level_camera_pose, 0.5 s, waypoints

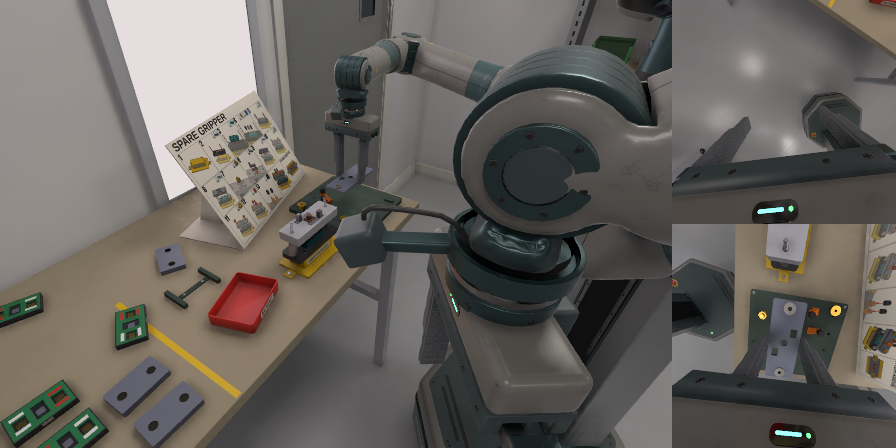R 35 478 885, 0 100 0, -83 0 56, 55. L 97 328 162, 0 100 0, -3 0 100, 128. Base. Camera 604, 0 59 81, 100 1 0
R509620471500600500417500556055 L524582290500600500497500600128 B500500500

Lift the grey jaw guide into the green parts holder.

R515638483500600500417501556045 L524582291500600500497500600128
